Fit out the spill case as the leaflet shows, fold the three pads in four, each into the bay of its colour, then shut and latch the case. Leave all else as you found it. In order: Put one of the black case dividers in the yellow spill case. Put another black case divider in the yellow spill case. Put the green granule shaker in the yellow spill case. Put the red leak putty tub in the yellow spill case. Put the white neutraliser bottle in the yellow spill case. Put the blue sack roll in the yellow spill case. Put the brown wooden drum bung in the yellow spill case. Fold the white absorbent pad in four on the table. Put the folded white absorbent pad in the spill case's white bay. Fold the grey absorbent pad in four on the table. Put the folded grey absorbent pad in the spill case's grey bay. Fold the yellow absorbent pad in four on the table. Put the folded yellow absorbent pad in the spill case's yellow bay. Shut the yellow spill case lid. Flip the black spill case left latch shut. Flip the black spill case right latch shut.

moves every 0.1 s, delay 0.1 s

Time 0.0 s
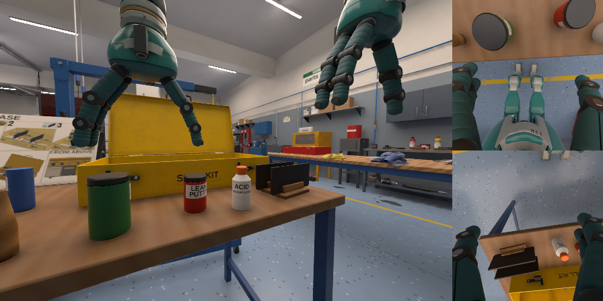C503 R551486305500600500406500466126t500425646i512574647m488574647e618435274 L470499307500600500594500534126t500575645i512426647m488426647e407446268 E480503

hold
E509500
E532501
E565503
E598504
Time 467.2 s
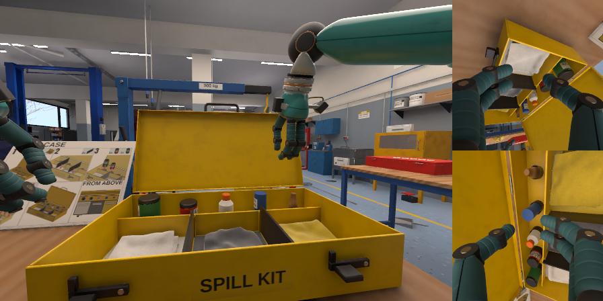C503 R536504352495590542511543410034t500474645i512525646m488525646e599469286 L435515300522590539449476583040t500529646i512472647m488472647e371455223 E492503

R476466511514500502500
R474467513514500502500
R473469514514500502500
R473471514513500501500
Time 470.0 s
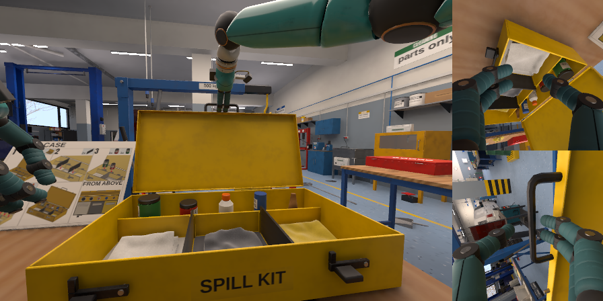C503 R496464393489547588506588453034t500474645i512525646m488525646e555459293 L435516300522590539449476583040t500529646i512472647m488472647e371455223 E492503

hold
hold
Ri500501501
Rt500504501i500497501m500497501
R501503502t500504500i500496500m500496500
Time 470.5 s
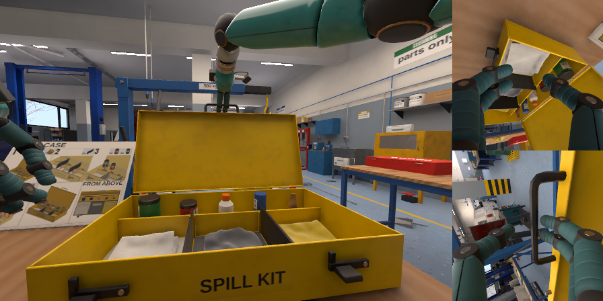C503 R495464394489547587506588453034t500474645i512524646m488524646e553459293 L435516300522590539449476583040t500529646i512472647m488472647e371455223 E492503

R500504502t500505500i500495500m500496500
R500506502t500506500i500495500m500495500
R500507502i500496500m500496500
R501508502t500505500i500496501m500497501
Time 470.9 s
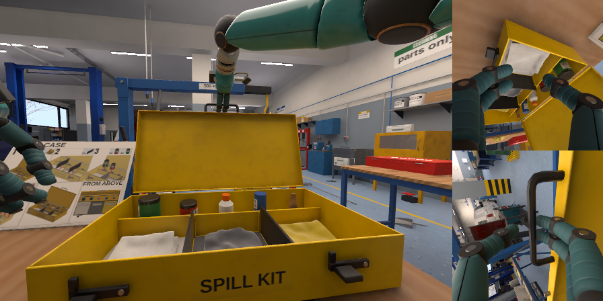C503 R495465394489547588506588453019t500480646i512517646m488517646e553460293 L435516300522590539449476583040t500529646i512472647m488472647e371455223 E492503

R501507501t500505500i500497501m500497501
R501506501t500505500i500497501m500497501
Rt500505500i500496501m500497501
Rt500505500i500496501m500497501
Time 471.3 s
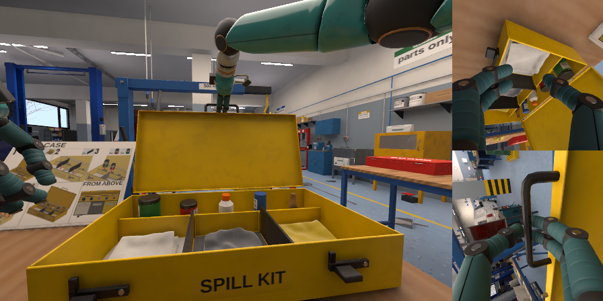C503 R495467394489547588506588453006t500486646i512510646m488510646e554461293 L435516300522590539449476583040t500529646i512472647m488472647e371455223 E492503

Rt500505500i500496501m500496501
R500501500t500505500i500496500m500496501
R501499495t500502499i500498499m500499500
R502498489t500506498i500494498m500496498
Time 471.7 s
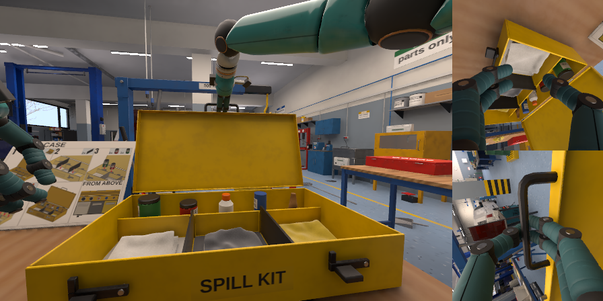C503 R496467394489547588506588453000t500492646i512505647m488505647e554461293 L435516300522590539449476583040t500529646i512472647m488472647e371455223 E492503

R503497482t500511495i500492496m500493496
R504497478t500513494i500491496m500491496
R503499477t500512494
R503500478i500492497
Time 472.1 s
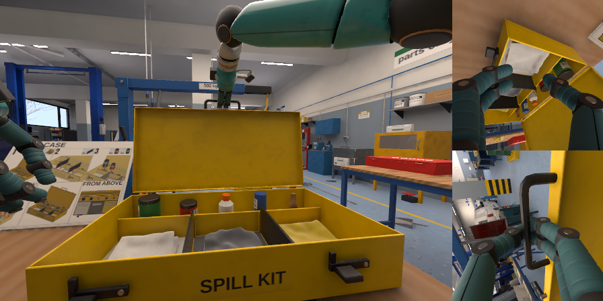C503 R497466386489546588505589454000t500494645i512501645m488501645e561461294 L435516300522590539449476583040t500529646i512472647m488472647e371455223 E492503

R503501478i500493497m500494497e517496499
R504501478
R503500477t500512494
R503500477
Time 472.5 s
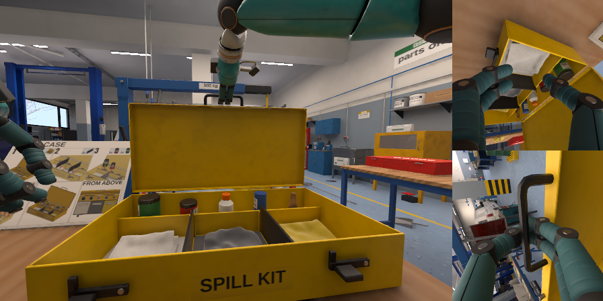C503 R498465377489547588505588454000t500494645i512501645m488501645e568459293 L435516300522590539449476583040t500529646i512472647m488472647e371455223 E492503

R502502477
R502503477
R502504477
R503504477
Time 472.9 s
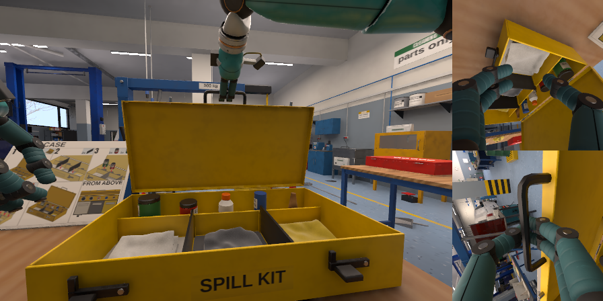C503 R499466365489547588506588454000t500495645i512501645m488501645e574459292 L435515300522590539449476583040t500529646i512472647m488472647e371455223 E492503

R503504477
R502505478
R502507479
R502508479
